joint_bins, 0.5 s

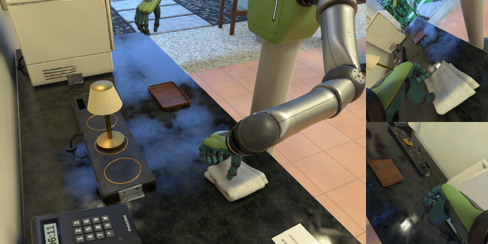R joints 68 72 -68 126 67 -63 31, 472 -243 170, -1 0 -100, 90 43 -1, 31, tips 15 24 124, 21 69 125, 4 70 125, -12 69 121, -28 72 109. L joints 48 50 -27 53 92 -101 -100, 540 465 62, 4 -4 -100, 4 100 -4, 45, tips 15 -16 125, 21 -76 125, 4 -77 125, -12 -77 121, -27 -79 109. Camera 869 924 600, -34 -73 -59, -91 42 1

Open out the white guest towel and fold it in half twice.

128 128 128 128 128 128 128 83 128 128 128 128 128 128 128 128 128 128 128 128 128 128 128 127 146 135 119 131 116 126 118 128 128 128 128 128 128 128 128 128 128 128 128 128 128 128
